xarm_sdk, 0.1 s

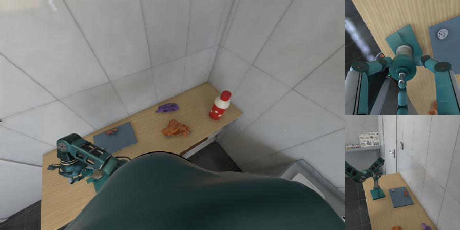R 335 393 226, -4 5 -100, 74 -67 -7, 51, tips 0 -33 151, 30 17 152, -30 17 151. Base. Camera 97 -22 924, 52 -18 -84, -32 -95 0
arm.set_servo_cartesian([334.6, 393.5, 225.6, -176.1, -0.7, 48.1])
arm.set_gripper_position(294)
arm.move_thumb(0.0, -33.2, 151.3)
arm.move_index(29.8, 17.2, 151.7)
arm.move_middle(-29.5, 17.0, 151.2)
base.move(0.0, 0.0, 0.0)

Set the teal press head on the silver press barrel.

arm.set_servo_cartesian([334.3, 393.2, 223.5, -175.9, -1.1, 46.4])
arm.set_gripper_position(210)
arm.move_thumb(0.0, -12.1, 142.6)
arm.move_index(1.8, 0.8, 138.0)
arm.move_middle(-3.5, 2.0, 139.2)
